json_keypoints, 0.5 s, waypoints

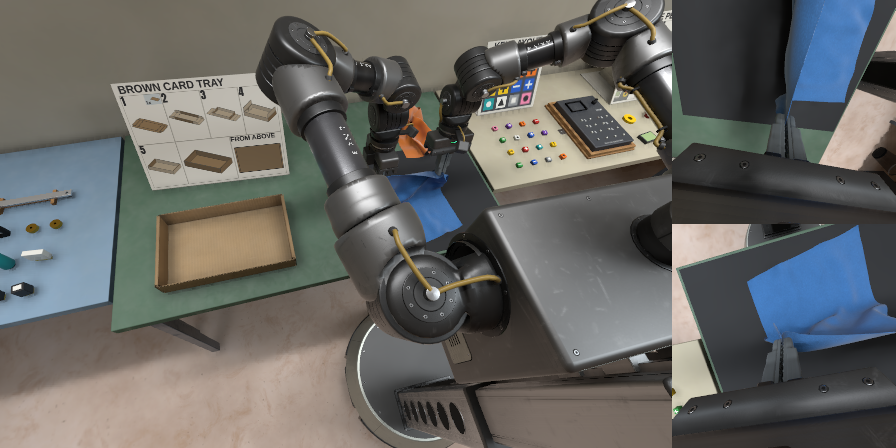R 466 -51 911, -23 -1 -97, -3 100 0, 2. L 463 137 913, -15 0 -99, -99 -2 15, 2. Base. Camera -11 393 1606, 46 -15 -88, -22 -97 4
{"right": {"points": [493.9, -49.3, 1027.5, 466.2, -61.8, 910.9, 465.5, -39.8, 910.8]}, "left": {"points": [481.1, 137.2, 1031.2, 452.2, 136.6, 914.2, 473.7, 137.2, 911.0]}, "base": [0.0, 0.0, 0.000]}

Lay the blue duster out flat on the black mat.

{"right": {"points": [570.2, -46.6, 946.7, 547.2, -59.0, 829.0, 546.5, -37.0, 828.9]}, "left": {"points": [551.8, 138.6, 950.3, 534.4, 138.4, 831.1, 554.8, 138.8, 829.9]}, "base": [0.1, 0.0, 0.001]}
